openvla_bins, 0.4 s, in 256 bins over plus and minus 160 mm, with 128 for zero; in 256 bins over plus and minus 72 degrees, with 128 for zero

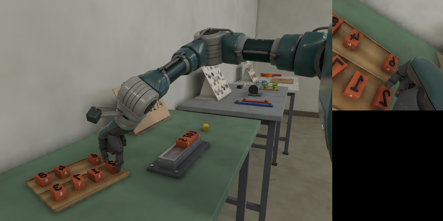R -146 142 633, 0 97 25, -71 -18 69, 22, tips 15 21 124, 15 73 125, 6 44 75, -10 40 67, -21 39 60. Camera 1227, -1 -97 -25

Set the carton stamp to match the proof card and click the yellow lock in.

127 121 126 128 128 128 11 130 145 123 130 111 123 128 128 125 128 128 125 128 127 126
